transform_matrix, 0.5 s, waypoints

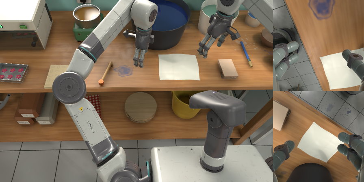R 624 -86 1081, -1 0 -100, -57 82 0, 76, tips 0 -51 146, 12 42 147, -12 42 147. L 666 184 987, 0 0 -100, 94 -34 0, 77, tips 0 51 146, 12 -42 147, -12 -42 147. Camera -6 238 1715, 56 -3 -83, -3 -100 2
right matrix: -0.820 -0.573 -0.008 0.624 -0.573 0.820 -0.002 -0.086 0.008 0.003 -1.000 1.081; gripper: 0.076; thumb: 0.000 -0.051 0.146; index: 0.012 0.042 0.147; middle: -0.012 0.042 0.147
left matrix: 0.342 0.940 -0.003 0.666 0.940 -0.342 0.002 0.184 0.001 -0.003 -1.000 0.987; gripper: 0.077; thumb: 0.000 0.051 0.146; index: 0.012 -0.042 0.147; middle: -0.012 -0.042 0.147

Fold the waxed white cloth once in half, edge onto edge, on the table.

right matrix: -0.552 -0.834 -0.007 0.663 -0.834 0.552 0.000 -0.086 0.004 0.006 -1.000 1.033; gripper: 0.045; thumb: 0.000 -0.032 0.146; index: 0.012 0.028 0.147; middle: -0.012 0.028 0.147
left matrix: 0.218 0.976 0.001 0.692 0.976 -0.218 -0.005 0.140 -0.004 0.002 -1.000 0.972; gripper: 0.046; thumb: 0.000 0.033 0.146; index: 0.012 -0.027 0.147; middle: -0.012 -0.027 0.147
